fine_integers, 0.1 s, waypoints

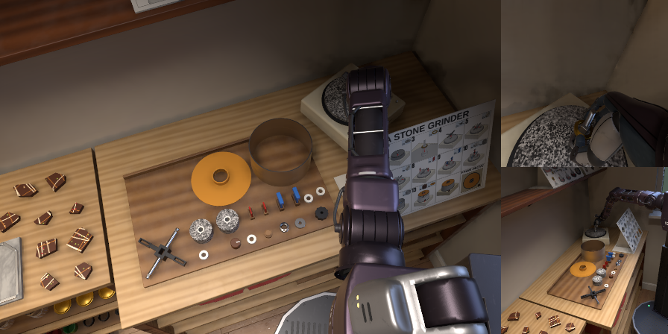R 28 -770 143, 35 -22 -91, -49 -87 2, 15, tips 14 20 91, 15 57 92, 6 37 53, -8 36 47, -19 36 43. Base. Camera 205 74 1156, 11 -46 -88, -99 -11 -7
2778,-77019,14266,28544,-7463,6096,1468,1369,2018,9052,1511,5743,9244,563,3748,5252,-821,3624,4669,-1853,3564,4255,0,0,0

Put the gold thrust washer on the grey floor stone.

2734,-77133,12074,28542,-7452,6090,117,1369,2332,8890,1607,4957,8911,563,3750,5245,-841,3465,4721,-1827,3567,4250,-19,-6,1
